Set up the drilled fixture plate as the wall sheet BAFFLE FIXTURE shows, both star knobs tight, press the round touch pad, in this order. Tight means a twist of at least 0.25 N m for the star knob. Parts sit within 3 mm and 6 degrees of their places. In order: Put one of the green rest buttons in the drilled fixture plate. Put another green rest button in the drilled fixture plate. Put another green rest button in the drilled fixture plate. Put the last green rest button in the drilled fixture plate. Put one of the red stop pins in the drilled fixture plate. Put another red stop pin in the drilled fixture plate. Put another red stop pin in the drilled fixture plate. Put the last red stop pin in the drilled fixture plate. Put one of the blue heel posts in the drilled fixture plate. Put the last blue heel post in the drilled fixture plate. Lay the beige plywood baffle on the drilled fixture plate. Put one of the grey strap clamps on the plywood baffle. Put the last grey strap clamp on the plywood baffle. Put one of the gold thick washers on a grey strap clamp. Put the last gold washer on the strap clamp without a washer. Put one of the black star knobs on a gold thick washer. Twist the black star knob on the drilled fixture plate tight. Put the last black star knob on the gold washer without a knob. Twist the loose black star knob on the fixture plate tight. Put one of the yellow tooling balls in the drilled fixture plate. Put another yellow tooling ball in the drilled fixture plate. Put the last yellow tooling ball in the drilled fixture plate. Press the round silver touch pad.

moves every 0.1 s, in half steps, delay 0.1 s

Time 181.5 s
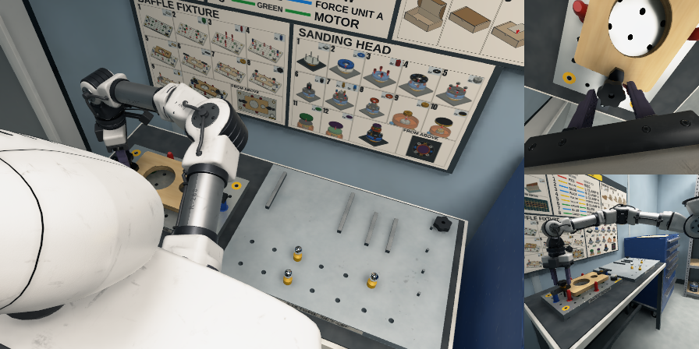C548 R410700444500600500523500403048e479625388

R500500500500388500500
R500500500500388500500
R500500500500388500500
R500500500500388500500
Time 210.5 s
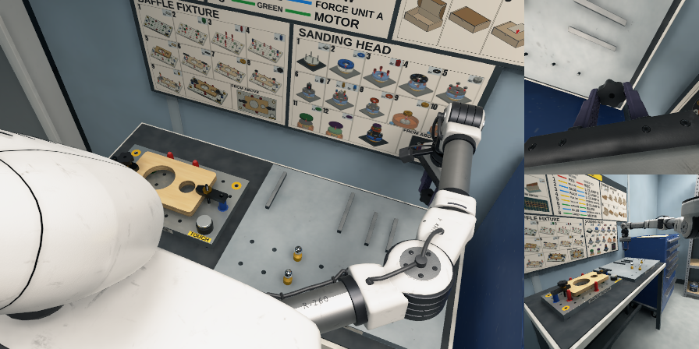C548 R591691402501600500477500597037e553636320

R386494519500462502500
R388498517500462502500
R390500515500462500500
R392502515500462500500
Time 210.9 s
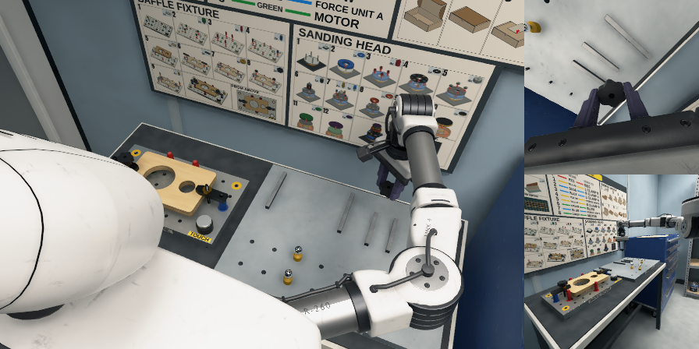C548 R568688406501600500451500587037e553634317

R396502513500462502500
R398502511500462502500
R398502511500462502500
R396500513500462500500e495506528
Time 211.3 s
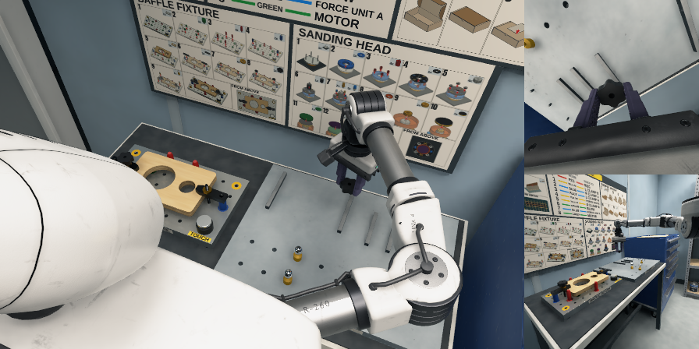C548 R549689408501600500432500573037e553634318

R396500515498462500500
R396500513498462500500
R394500515500462502500
R394500517500462502500
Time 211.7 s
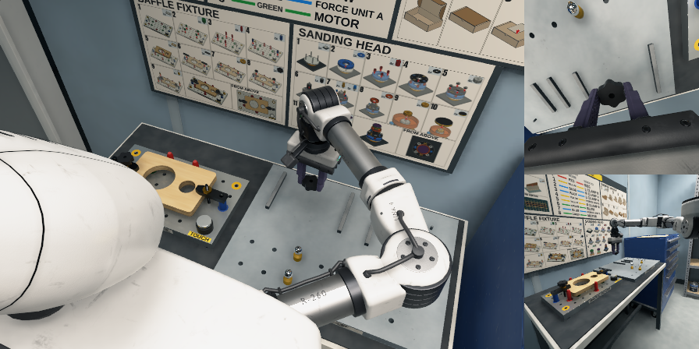C548 R524689411501600500412501548037e551634325

R392502517500462500500
R392500515500462500500
R390500513500462500500
R388500513500464502500
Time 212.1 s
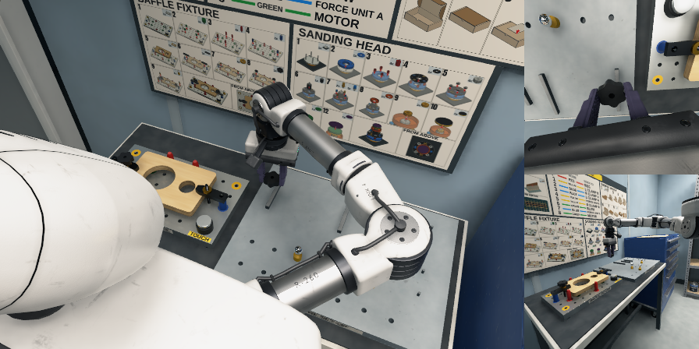C548 R502689415501600500402501522037e547634337

R392504513500466502500
R402506513500470500500
R414508512500474500500
R422508512500478500500
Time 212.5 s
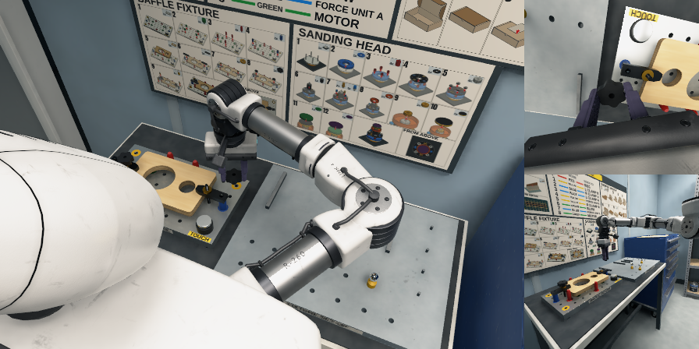C548 R480690417501600500400501497037e540634350

R438510510500482502500
R452514507500486502500
R474518505500492500500
R490518502
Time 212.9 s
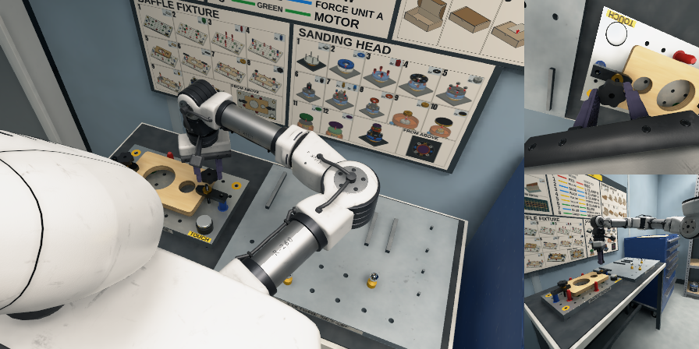C548 R466692420500600500401500484037e533635359

R500512500
R500504500
hold
hold
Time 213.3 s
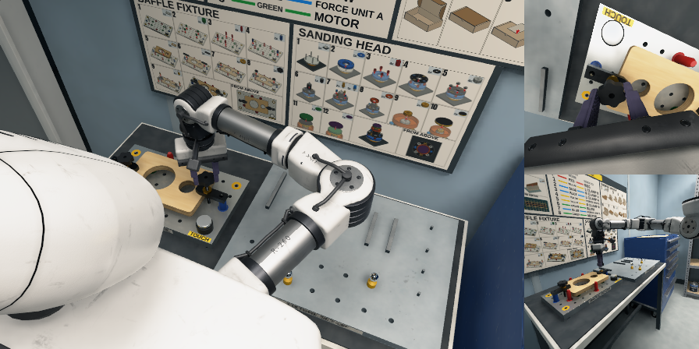C548 R465694420501600500402501482037e533636360

hold
R500502500
R498504500
R498508500
R498510500
R498512500
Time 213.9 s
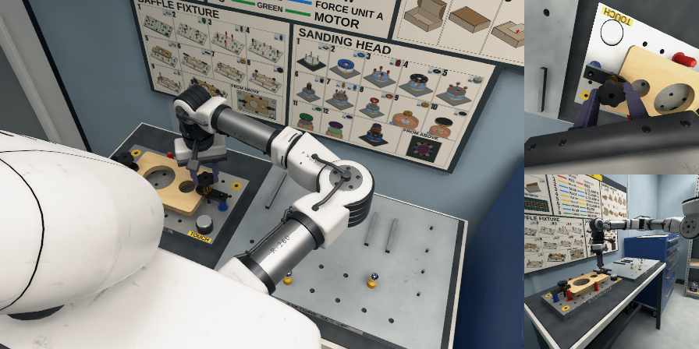C548 R465695420501600500402501482037e532636361

R500512500
R500514500
R500514502
R500510500
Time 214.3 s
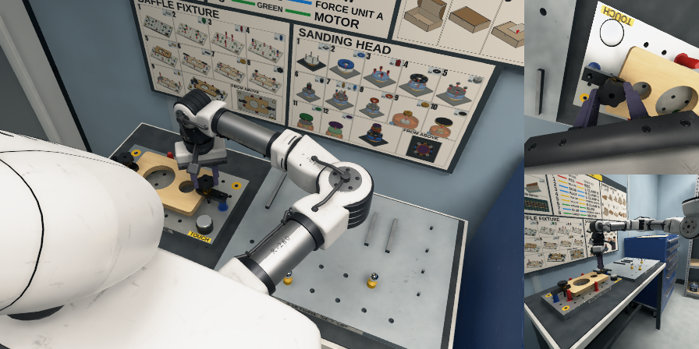C548 R465698420501600500402501482037e533638361

R500506500
hold
hold
R500500502500544500500
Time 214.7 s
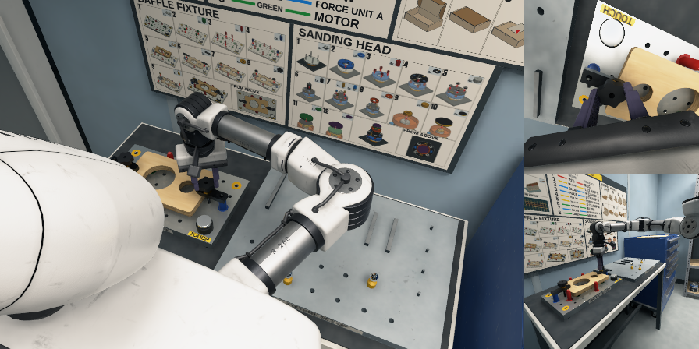C548 R465699420501600500402501482038e533638361

R498500502502588500500
R498500502502610500500
R498500502502612502500
R498500502502612500500
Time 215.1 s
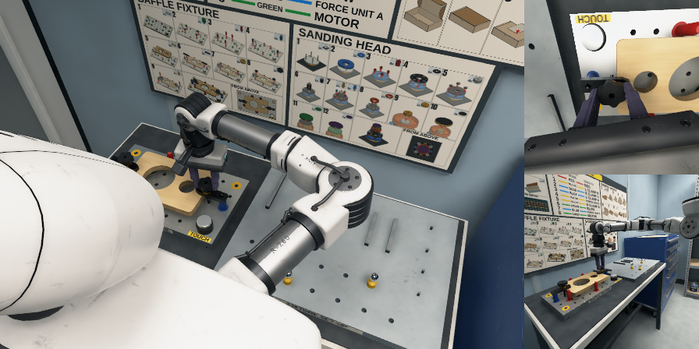C548 R464699420501600500405501532037e532637361

R498500502502612500500e500496500
R498500502502612500500
R498500502502612500500
R498500500502612500500
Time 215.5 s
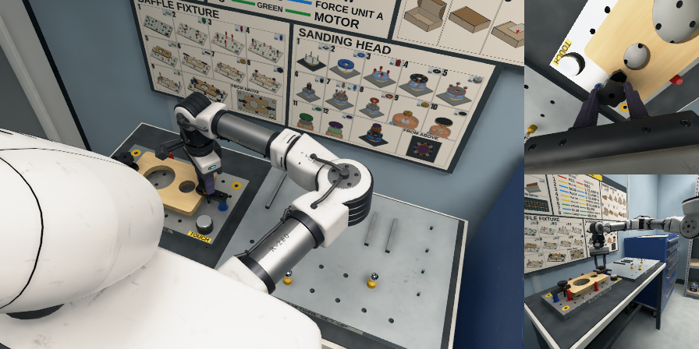C548 R464699420501600500458501591037e532636361

R500500500502612500500
R500500500502612500500
R498500500502612500500
R498502500502610500500
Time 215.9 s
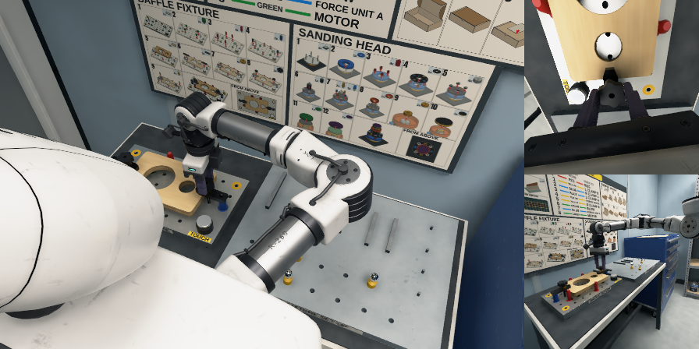C548 R464699420500600499537500593037e532633361

R498502500502610500500
R498500500502612500500
R498500500500612500500
R498500500500610500500
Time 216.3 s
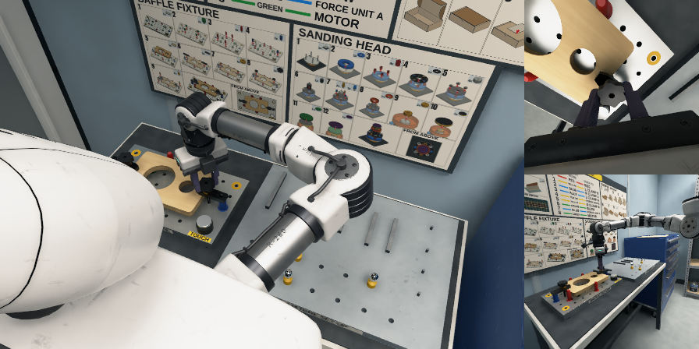C548 R465700420500600500592500538037e531629360

R498500500500610500500
R498500500500612500500
R498500500500612500500
R498500500500612500500
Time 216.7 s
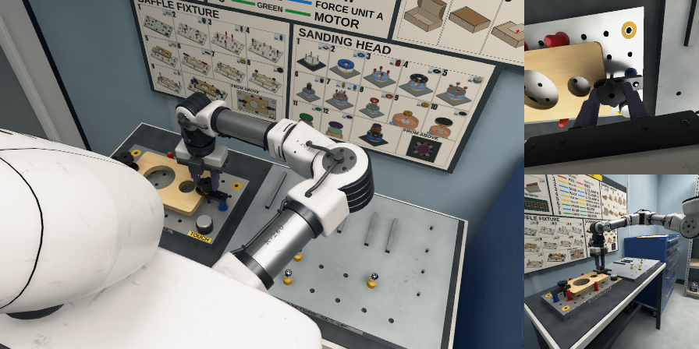C548 R465700420500600500591500460037e530625360

R498500500500612500500
R498500500500612500500e492482500
R498500500500610500500
R496500500500610500500
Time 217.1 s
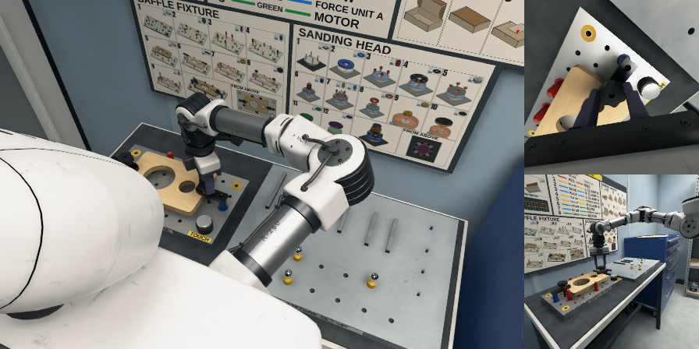C548 R465700420500600500534500406037e529621360

R496500500500604500515
R496500500500568500511
hold
hold
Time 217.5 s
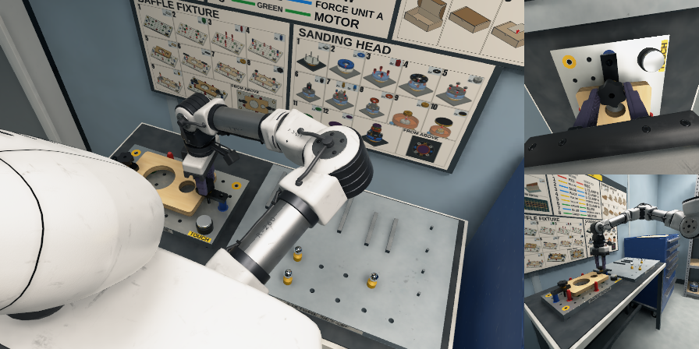C548 R465700420500600500467500406037e527616359

hold
hold
R502500500500492500500
R500500500500456500500
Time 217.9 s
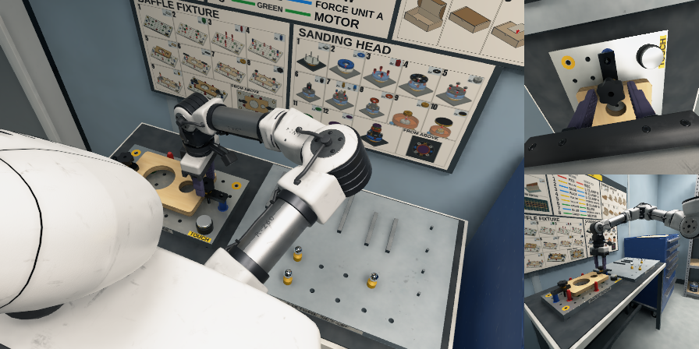C548 R464700420500600500466500406048e527616360

R500500500500414500500
R500500500500392500500
R500500500500390500500
R500500500500390500500
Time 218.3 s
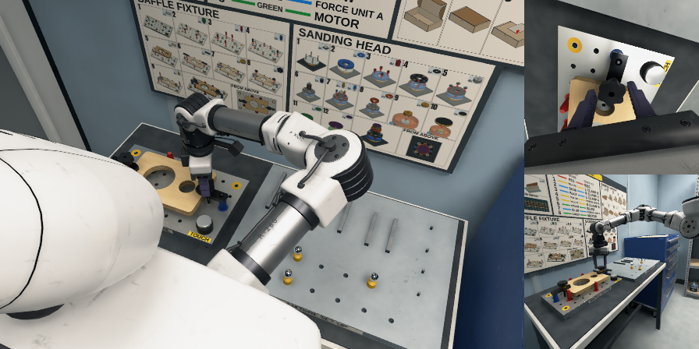C548 R464700420500600500506500400048e528619360

R502500500500388498500
R502500500500388498500
R500500500500388500500
R498502500500390500500
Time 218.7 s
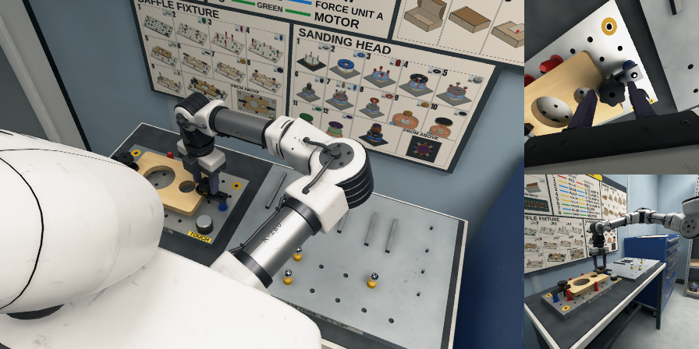C548 R465699420500600500582500443048e530624360

R500500500500390500500e506526502
R500500500500388500500
R500500500500388500500
R500500500500388500500
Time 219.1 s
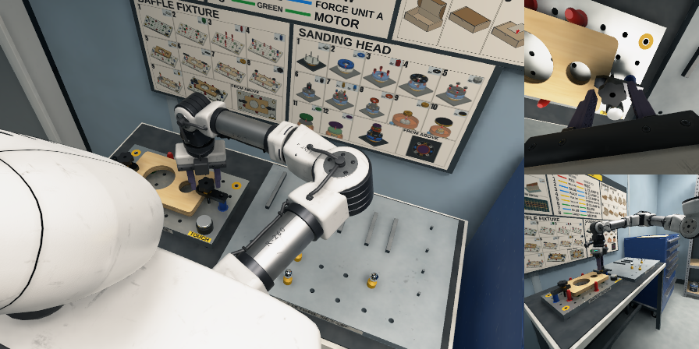C548 R465700420500600500598500520048e531629360

R500500500500388500500
R500500500500390500500
R500500500500390500500
R500500500500388500500
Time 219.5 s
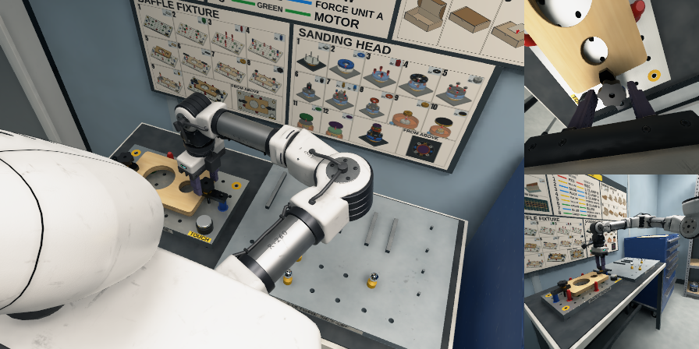C548 R464700420500600500553500585048e532632360

R500502500500388498500
R500502500500388498500
R500500500500388500500
R500500500500390500500
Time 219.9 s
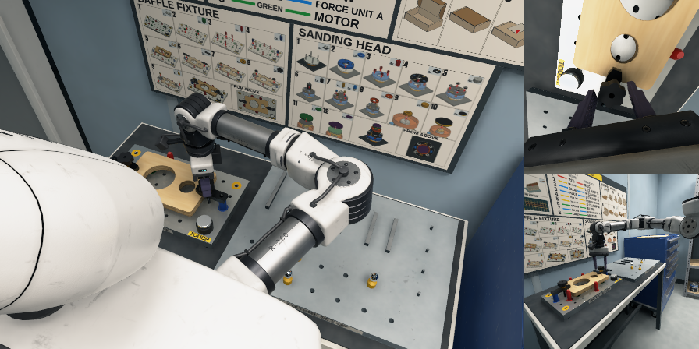C548 R464700420501600500475500597048e532635361

R500500500500390500500
R498500500498388500500
R500500500498388500500
R500500500500388500500
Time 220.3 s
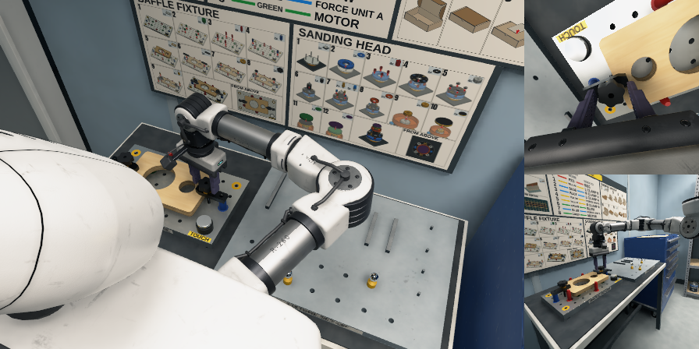C548 R464700420500600500413500549048e532637361

R500500500500388500500
R500500500500388500500
R500500502500396500500
R502500500500434500500
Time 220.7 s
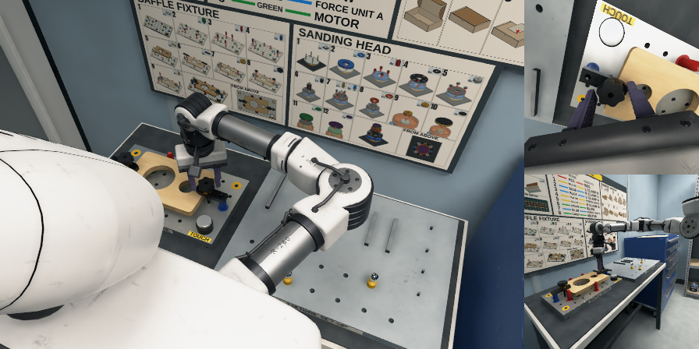C548 R464700420500600500404500471048e533639361

hold
hold
R500500500500500500477
hold
R500502502
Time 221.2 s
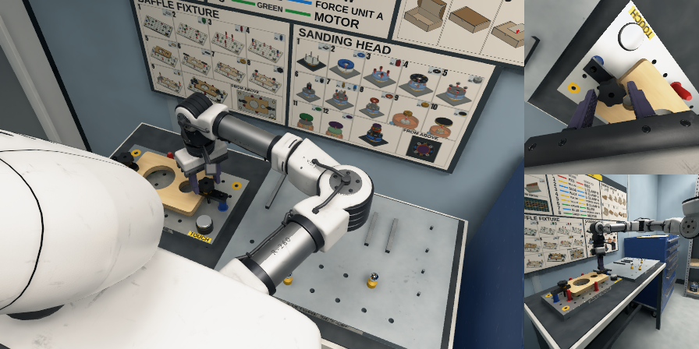C548 R464700420500600500417500444048e533639361

hold
hold
hold
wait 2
R500500500500546500500
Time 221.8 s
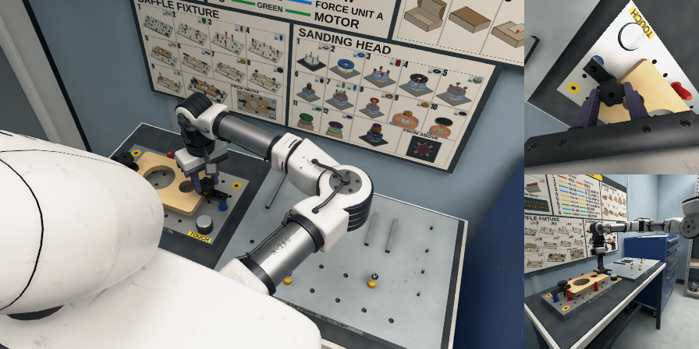C548 R464700420500600500417500444037e533640361

R500500500500590500500e500500500
R500500500500610500500
R500500500500610500500
R500500500500612500500
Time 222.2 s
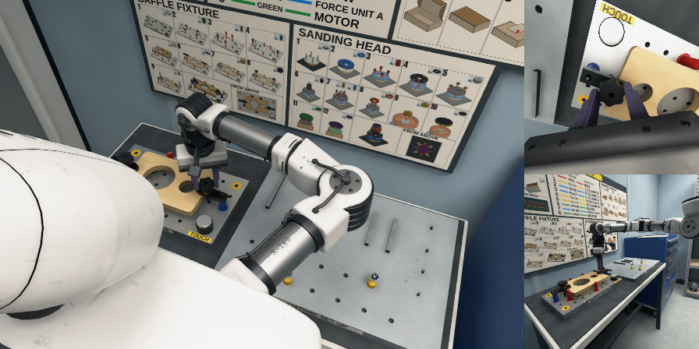C548 R464700420500600500400500492037e533639361

R498500500500612500500
R498500500500612500500
R498500500500612500500
R498500500500612500500
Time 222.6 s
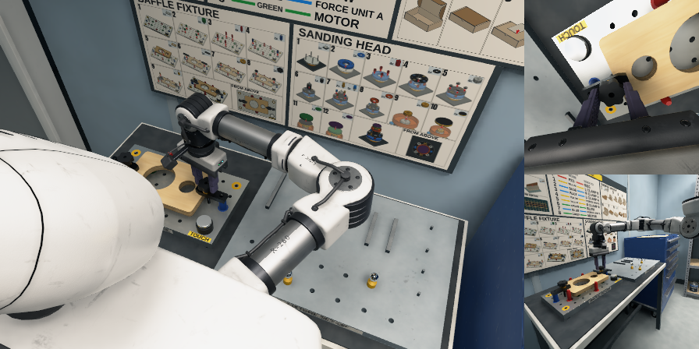C548 R465700420500600500426500567037e533637360

R498500500500612500500
R498500500500612500500
R498500500500610500500e498492500
R498500500500610500500
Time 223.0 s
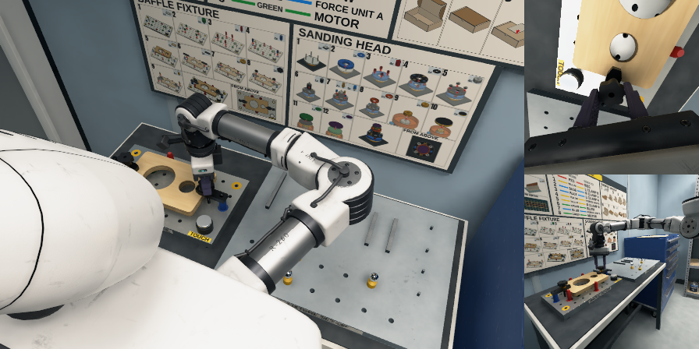C548 R465700420500600500497500600037e532634360

R496500500500612500500
R496500500500612500500
R496500502500612500500
R498500502500612500500
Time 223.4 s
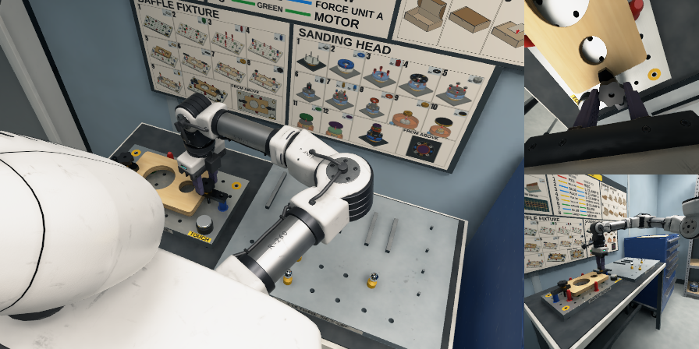C548 R465700420500600500570500571037e532631360

R498500502500612500500
R498500502500612500500
R498500502500612500500e498490500
R498500502502612500500
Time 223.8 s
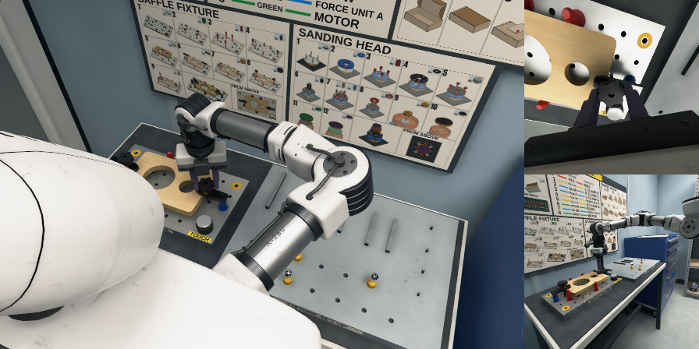C548 R465700420500600500600500498037e531628360

R498500502502612500500
R498500502500612500500
R498500502500610500500
R500500502502610500500
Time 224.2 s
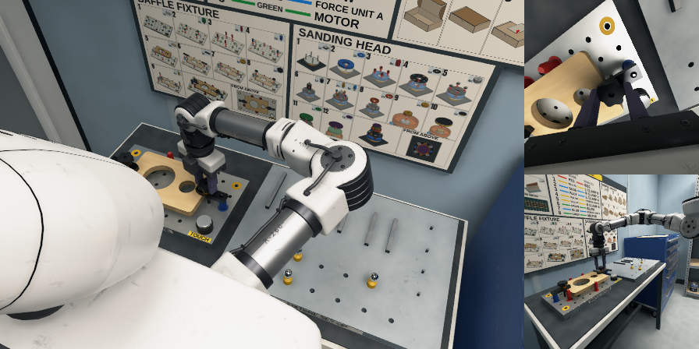C548 R465700420500600500568500426037e530624360

R500500502502612500500
R500500500500612500500
R500500500500604500514
R500500500502568500511
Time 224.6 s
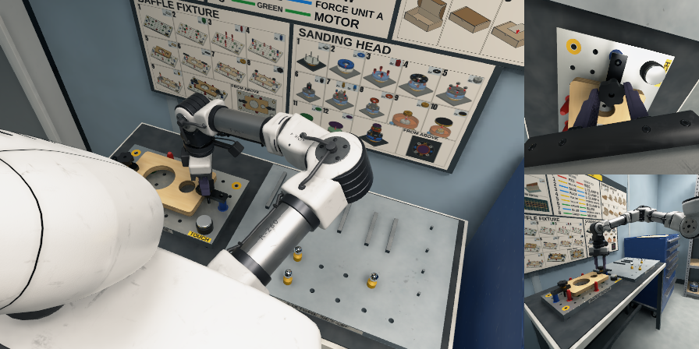C548 R465700420500600500504500400037e528619360

hold
R500500500500504500500
hold
hold
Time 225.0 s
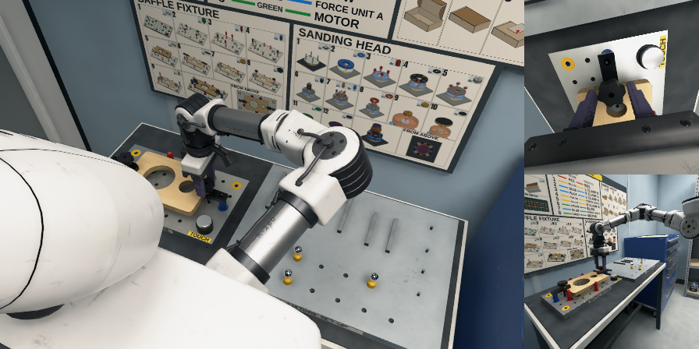C548 R464700420500600500464500407051e527617360

R500500500500492500500
R500498500500454500500
R500498500500414500507
R500500500500394500500
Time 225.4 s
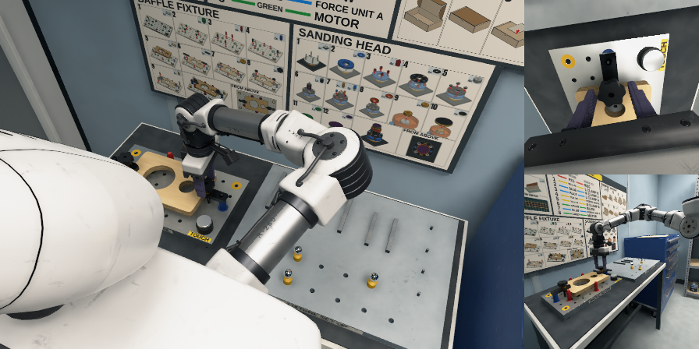C548 R464700420500600500477500403048e528618360

R500502502500390500500
R500500500500390500500
R500500500500388500500
R500500500502388500500
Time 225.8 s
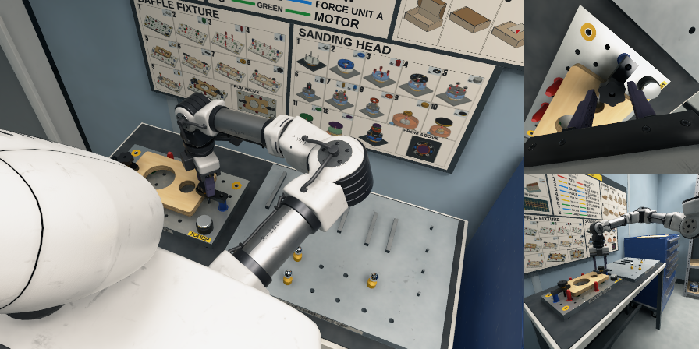C548 R464700420500600500552500415048e529623360

R500500500500388500500
R500500500500390500500
R500500500500390500500
R500500500500388500500
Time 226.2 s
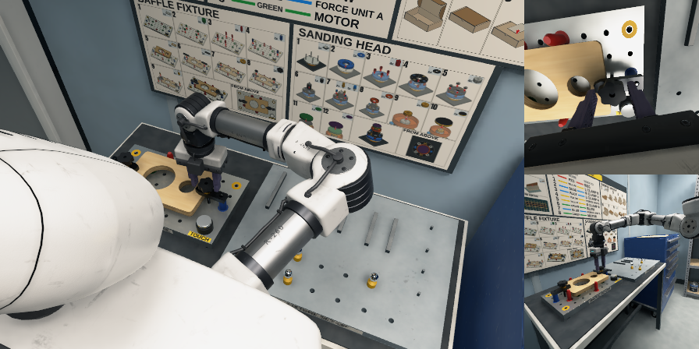C548 R465700420500600500598500479048e531627360

R500500500500388500500
R500502500500388500500
R500502500500388500500e504524502
R500500500500388500500
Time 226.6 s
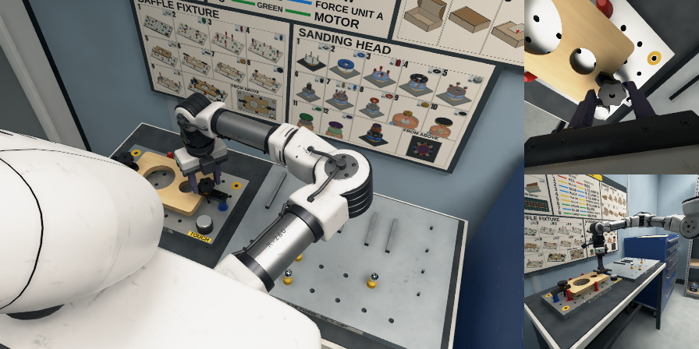C548 R464700420500600500588500548048e531630360

R500500500500390500500
R500500500500390500500
R500500500500388500500
R500500500500388500500
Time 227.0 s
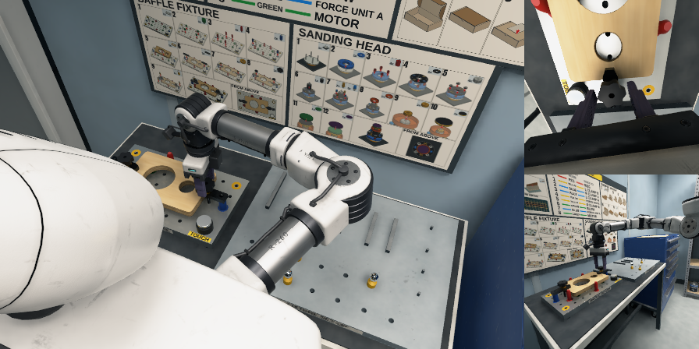C548 R464700420500600500517500599048e532634361

R500500500500388500500
R500500500500390500500
R500500500500390500500
R500500500500388500500
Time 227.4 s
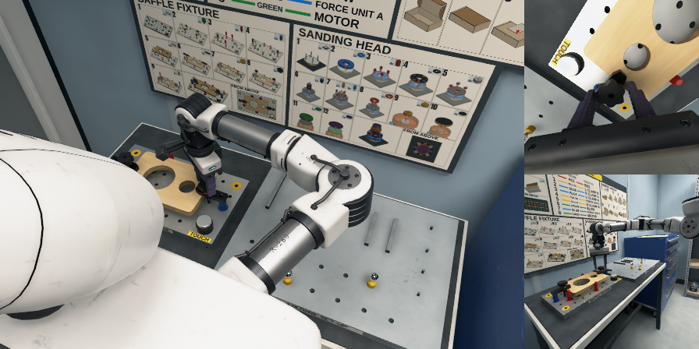C548 R464700420500600500440500580048e532636361

R500500500500388500500
R500500500500388500500
R500500500500388498500
R500500500500390498500
